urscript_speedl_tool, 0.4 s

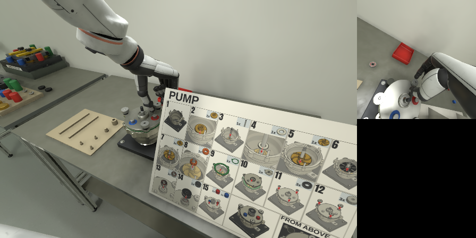R -89 319 484, 0 100 0, 62 1 78, 17, tips 22 40 176, 21 94 178, 9 62 105, -14 57 93, -30 56 84. Camera 1321, -3 63 78, 100 5 0

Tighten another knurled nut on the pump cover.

speedl(in_tool([-0.001, 0.000, 0.001, 0.00, 0.00, 0.00]), a=5)
rq_move(235)
set_thumb([0.000, 0.010, 0.000])
set_index([0.000, -0.010, 0.000])
set_middle([0.000, 0.000, 0.000])
set_ring([0.000, 0.000, 0.000])
set_little([0.000, 0.000, 0.000])
